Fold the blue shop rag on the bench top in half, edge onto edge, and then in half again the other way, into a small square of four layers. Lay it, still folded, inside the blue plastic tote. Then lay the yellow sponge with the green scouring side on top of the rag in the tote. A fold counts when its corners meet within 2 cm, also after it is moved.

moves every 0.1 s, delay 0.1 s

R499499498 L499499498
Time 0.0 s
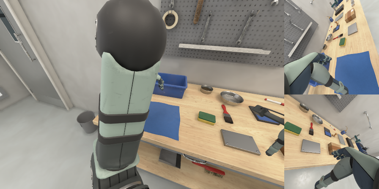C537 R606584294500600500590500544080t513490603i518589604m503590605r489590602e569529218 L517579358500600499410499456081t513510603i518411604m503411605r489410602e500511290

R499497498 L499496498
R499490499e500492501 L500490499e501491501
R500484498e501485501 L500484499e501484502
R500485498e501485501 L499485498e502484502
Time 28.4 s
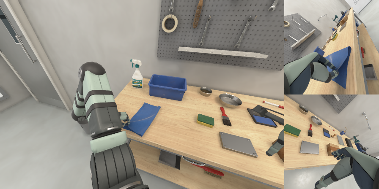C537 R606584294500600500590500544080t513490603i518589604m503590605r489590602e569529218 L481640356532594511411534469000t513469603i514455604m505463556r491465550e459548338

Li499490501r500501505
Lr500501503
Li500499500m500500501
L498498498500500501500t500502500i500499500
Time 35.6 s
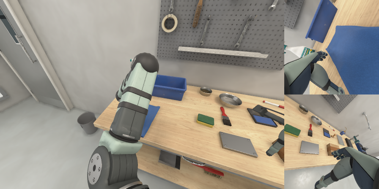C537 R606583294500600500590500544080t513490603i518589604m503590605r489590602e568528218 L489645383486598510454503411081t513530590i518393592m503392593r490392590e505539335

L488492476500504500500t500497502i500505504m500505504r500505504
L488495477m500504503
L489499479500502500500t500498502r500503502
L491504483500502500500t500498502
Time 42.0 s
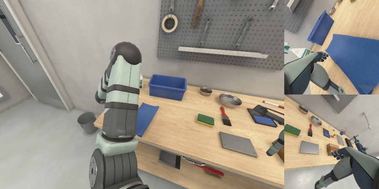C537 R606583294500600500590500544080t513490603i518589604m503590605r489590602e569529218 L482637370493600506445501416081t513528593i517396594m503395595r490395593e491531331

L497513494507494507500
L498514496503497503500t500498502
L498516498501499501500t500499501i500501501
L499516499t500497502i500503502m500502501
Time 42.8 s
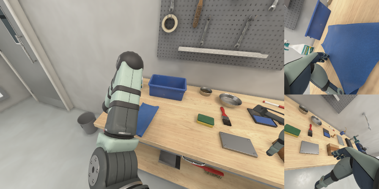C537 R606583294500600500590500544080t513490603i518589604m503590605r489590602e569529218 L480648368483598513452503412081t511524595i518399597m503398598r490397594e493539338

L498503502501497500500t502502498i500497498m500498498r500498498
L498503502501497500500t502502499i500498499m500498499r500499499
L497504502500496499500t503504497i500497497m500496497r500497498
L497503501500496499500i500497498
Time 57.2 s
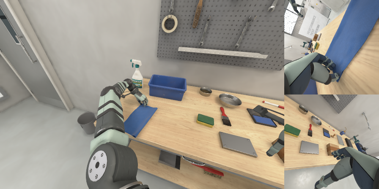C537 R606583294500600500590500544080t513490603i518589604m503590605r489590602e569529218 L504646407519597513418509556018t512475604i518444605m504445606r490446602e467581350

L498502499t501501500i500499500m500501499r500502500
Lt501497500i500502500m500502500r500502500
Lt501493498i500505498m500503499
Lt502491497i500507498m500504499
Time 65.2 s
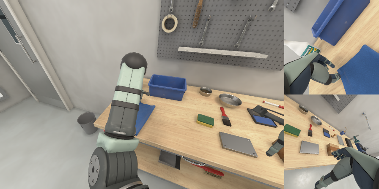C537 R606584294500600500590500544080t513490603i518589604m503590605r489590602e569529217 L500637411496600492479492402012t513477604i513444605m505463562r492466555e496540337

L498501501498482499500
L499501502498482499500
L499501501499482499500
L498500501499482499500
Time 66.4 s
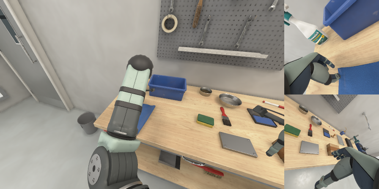C537 R606584294500600500590500544080t513490603i518589604m503590605r489590602e569529217 L499638412503599488522488403012t513477604i513444605m505463562r492466555e501542338

hold
L499501499
L499509502500498500500
L499517505500496500500
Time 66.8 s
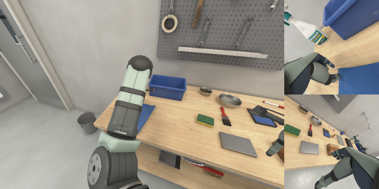C537 R606584294500600500590500544080t513490603i518589604m503590605r489590602e569529218 L499639413503599488523488403012t513477604i513444605m505463562r492466555e501542338

L499518504
L500514501t500498500i500501500
L500507498
L500500496t501494499i501505499m500500499r500500499
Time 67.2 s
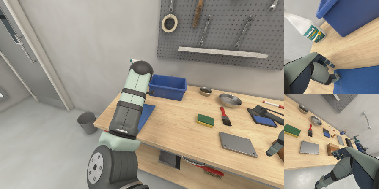C537 R606584294500600500590500544080t513490603i518589604m503590605r489590602e569529217 L499646415503599488526488404011t513477604i513444605m505463562r492466555e502548341

Lt500498500i500502500m500501500r500499500
L500498497t500496500i500504500m500501500r500500501
L500499497m500500501r500500501
L500499497t500497500i500503500
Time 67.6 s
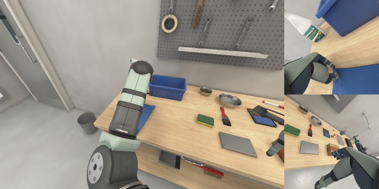C537 R606584294500600500590500544080t513490603i518589604m503590605r489590602e569529217 L499646414503599488526488404005t513473604i513447605m505464562r492466556e502548341

L500499497t500496500i501504500
L500498497
Lt499496500i500504500
L500499498t500496500i500504500
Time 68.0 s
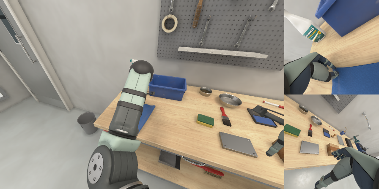C537 R606584294500600500590500544080t513490603i518589604m503590605r489590602e569529217 L500646413503599488526488404000t513469604i514451605m505463563r492466556e502547341

Lt500496500i500504500
Lt500496500i501504500
Lt500496500i501504500
Lt500495500i501505499
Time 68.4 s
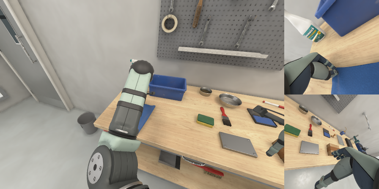C537 R606584294500600500590500544080t513490603i518589604m503590605r489590602e569529217 L500646413503599488526488404000t513467605i514454606m505463563r492466556e502547341

Lt500494500i501506499
L499498499499500500500t500493499i501507498
L499495499494500498500t500494498i500505498
L499492498489500497500t501487496i502513496m500500498r500500498
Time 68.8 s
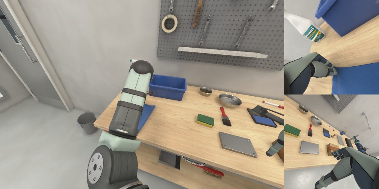C537 R606584294500600500590500544080t513490603i518589604m503590605r489590602e569529217 L500646413503599486526486404000t513465606i514454606m505463563r492466556e502547341

L500490497487500497500t502481494i503518493m500500497
L500489496486500496500t502480493i504520492r500500497
L501489495486500496500i503519492m500500497
L501489495486500496500m500500497r500500498
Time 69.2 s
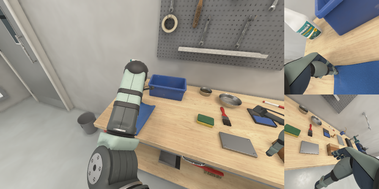C537 R606584294500600500590500544080t513490603i518589604m503590605r489590602e569529217 L500642412509594467524466409000t513465606i514455606m505463560r492466554e497548342

L501490494486500496500r500500498
L500492493486500496500m500500497r500500498
L501494493486500496500r500500498
L501495493486500497500m500500497r500500498
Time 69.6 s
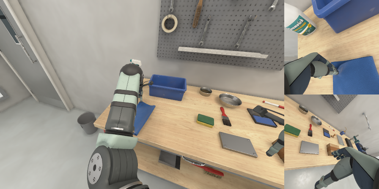C537 R606584294500600500590500544080t513490603i518589604m503590605r489590602e569529217 L501638409514584448521446419000t514465606i514456606m505463557r492466551e492552345

L501496492486500497500r500500498
L502498491487500496500m500500498r500499498
Lm500500498r500499498
L499498496498500499500m500499498
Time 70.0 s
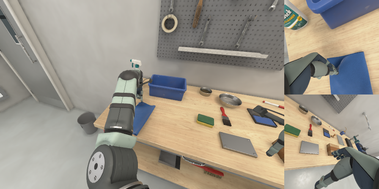C537 R606584294500600500590500544080t513490603i518589604m503590605r489590602e569529217 L502637406518571432518430431000t514466606i514456606m505463554r492466549e489560348

Lr500499499
Lr500499499
hold
hold
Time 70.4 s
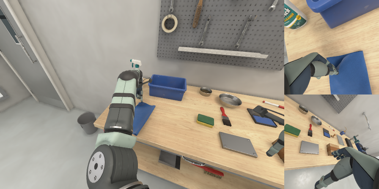C537 R606584294500600500590500544080t513490603i518589604m503590605r489590602e569529217 L502636406518571432518429431000t514466606i514456606m505462553r492464547e488561349

L499503502501500500500
L498505505503500501500
L497506507504499501500
L497506506503500501500
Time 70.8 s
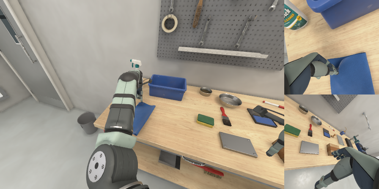C537 R606584294500600500590500544080t513490603i518589604m503590605r489590602e569529217 L501638407518572433518431430000t514466606i514456606m505462553r492464547e489563349

L497503503502500500500t500485495i502512495m500501502r500500502
L498500500501500500500t499497498i500502499m500502506r500501504
Lt499504498i500495499m500500507r500501504
Lt499506498i500495499m500499506r500502506
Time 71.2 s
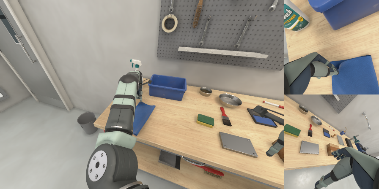C537 R606584294500600500590500544080t513490603i518589604m503590605r489590602e569528217 L500640410517574435519433428000t514466606i514455606m505463555r492464549e489565350

Lt499506498i499494499m500500505r500501505
Lt499504499i499496500m500500502
Lt500501500i500499500
Li500500501m500500501
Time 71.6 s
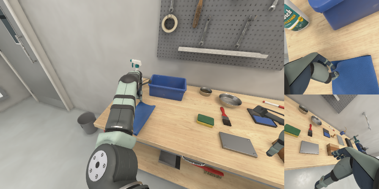C537 R606584294500600500590500544080t513490603i518589604m503590605r489590602e569528217 L500640410517574435519433428003t512472604i513450605m505463562r492466555e489565350

hold
hold
hold
Lt500502501i500498500
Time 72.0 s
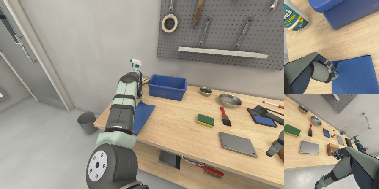C537 R606584294500600500590500544080t513490603i518589604m503590605r489590602e569528217 L500640410517574435519433428002t513471604i513450606m505463563r492466555e489565350

Lt500504501i499497500
L499498499501500500500t500502500i500498499
L500493501506502501500t500504500i499496500
L500488502511505503500t500506500i500493500
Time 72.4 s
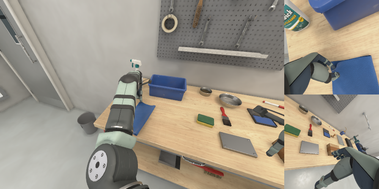C537 R606584294500600500590500544080t513490603i518589604m503590605r489590602e569528217 L500640410517575437519434427006t513474605i513448605m505463563r492466555e489565350

L500487499513507503500t500510500i500490500
L499488497513508502500t500511500i500489500
L499489496512509501500
L500490496512509501500
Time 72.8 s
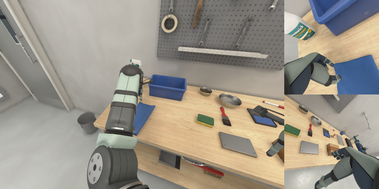C537 R606584294500600500590500544080t513490603i518589604m503590605r489590602e569528217 L500635411508587451512450414021t512484605i513437605m505463563r492466555e492553346

L500490496512508502500
L500491496511508502500
L500494497507505501500
L500497498
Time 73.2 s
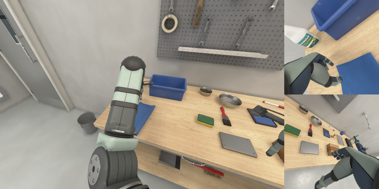C537 R606584294500600500590500544080t513490603i518589604m503590605r489590602e569529217 L500632411501594465502465406025t512487605i513435605m505463563r492466555e495543340

hold
hold
hold
hold
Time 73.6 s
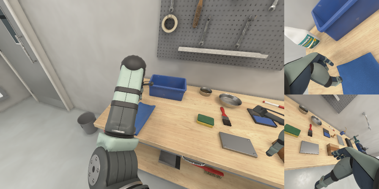C537 R606584294500600500590500544080t513490603i518589604m503590605r489590602e569529217 L500632411501594466502466406025t512487605i513435605m505463563r492466555e495543339

Lt500503500i500496500m500500503r500500501
Lt500510501i502488501m499496519r500501512
Lt500518500i503484501m498477537r499494532
Lt500520499i505481499m498457538r498463545
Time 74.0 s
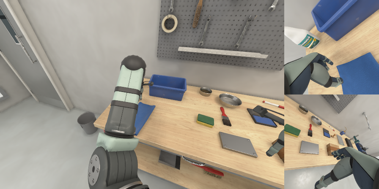C537 R606584294500600500590500544080t513490603i518589604m503590605r489590602e569529217 L500632411501594466502466406030t512489605i513431606m505463567r492467558e495543340

Lt500515498i504487498m499455525r497448536
Lm500470508r499454517
Lm500482500r500474502
Lr500487498
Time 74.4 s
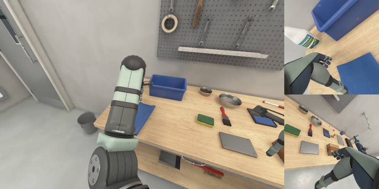C537 R606584294500600500590500544080t513490603i518589604m503590605r489590602e569529217 L500632411501594466502466406081t512509604i518411604m503417606r489419604e495543339

L499498496501501500500t501499501i500503501m500501500r500498499
L498497486504506500500t500495501i500507501m500509500r500505499
L497496475508510499500t500492501i500510501m500512500r500510500
L497494469510512499500t500489501i500511500m500511500r500511500
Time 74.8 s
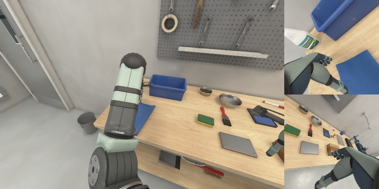C537 R606584294500600500590500544080t513490603i518589604m503590605r489590602e569528217 L500632407499595470496470405079t512508604i518416606m503418606r490416602e495540337

L497495468510513499500t500490501i500511500m500506500r500511500
L497498469509513499500i500504500m500505500r500504500
L496501470509512498500t500495499i500504500m500504500r500504500
L495503469508513498500t500503500i500501500m500501500e497490489
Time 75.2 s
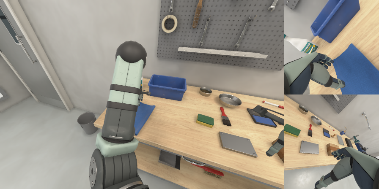C537 R606584294500600500590500544080t513490603i518589604m503590605r489590602e569529218 L499631395497599485477485404058t512497605i518427606m503426605r490427602e495530329

L496504469508513498500t500498500i500505500m500502500e504495493
L497505469508513497500t500501499i500501500e508499497
L496505470507513497500t500498499i500501500e501501501
L497503481504508498500
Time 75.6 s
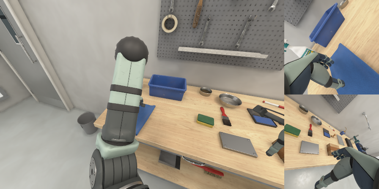C537 R606584294500600500590500544080t513490603i518589604m503590605r489590602e569529218 L498633382499600498458498409054t513496605i518430606m503429605r490429603e496526325

Lt500496500
Lt500495500i500503500m500502500
Lt500499500i500500499m500501500
Lt500498500i500501500
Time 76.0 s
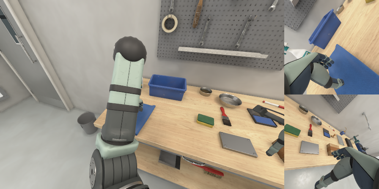C537 R606584294500600500590500544080t513490603i518589604m503590605r489590602e569529218 L497633379500600500454500411050t512492605i518431606m503430605r490429603e495527326

Lt500499500i500498500m500499500
L499506498t500499500
L499520498
L499527499
